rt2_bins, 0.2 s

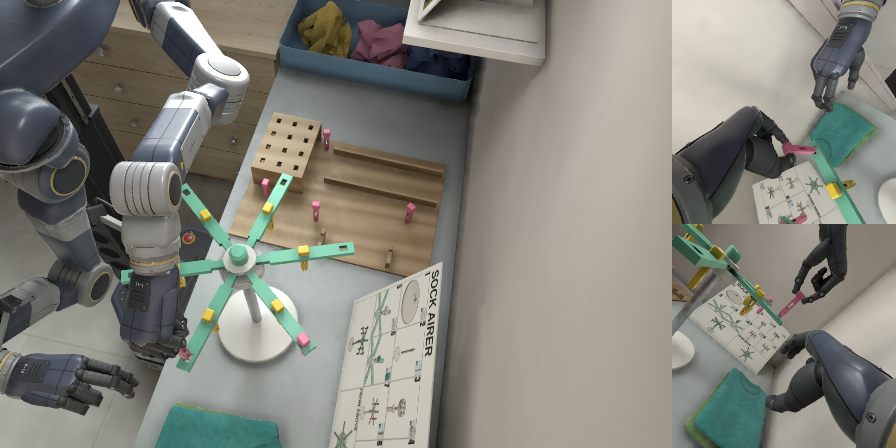R 255 -477 1052, 59 -2 -81, 79 21 57, 70, tips 15 4 125, 24 89 126, 6 89 125, -10 40 66, -21 39 60. L 365 -406 1176, 32 -5 -95, 13 99 0, 7, tips 16 -31 124, 15 -61 125, 7 -45 64, -10 -42 58, -22 -41 52. Base. Camera 623 -575 1893, -10 50 -86, 97 25 3

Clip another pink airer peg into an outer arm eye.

0 128 128 128 128 128 128 67 128 128 128 128 128 128 128 128 128 128 128 128 128 128 128 128 128 126 128 128 128 255 128 128 128 128 128 128 128 128 128 128 128 128 128 128 128 128 128 128
